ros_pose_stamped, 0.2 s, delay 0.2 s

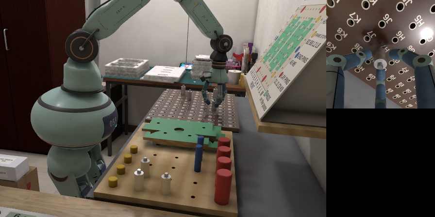R 500 176 935, -1 -2 -100, -31 95 -2, 36, tips 0 -26 146, 23 13 146, -22 13 146. Base. Camera 500 -1054 1311, -17 93 -32, 98 19 3
pose: {position: {x: 0.4999, y: 0.1758, z: 0.9352}, orientation: {x: 0.155, y: -0.988, z: 0.009, w: 0.009}}
gripper: {position: 0.0357}
thumb: {thumb_x: 0.0000, thumb_y: -0.0265, thumb_z: 0.1463}
index: {index_x: 0.0227, index_y: 0.0126, index_z: 0.1463}
middle: {middle_x: -0.0218, middle_y: 0.0126, middle_z: 0.1462}
base: {forward: 0.0000, left: 0.0000, turn_left: 0.000}

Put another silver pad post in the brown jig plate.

pose: {position: {x: 0.4992, y: 0.1737, z: 0.9518}, orientation: {x: 0.155, y: -0.988, z: 0.009, w: 0.009}}
gripper: {position: 0.0364}
thumb: {thumb_x: 0.0000, thumb_y: -0.0260, thumb_z: 0.1468}
index: {index_x: 0.0233, index_y: 0.0127, index_z: 0.1465}
middle: {middle_x: -0.0225, middle_y: 0.0133, middle_z: 0.1456}
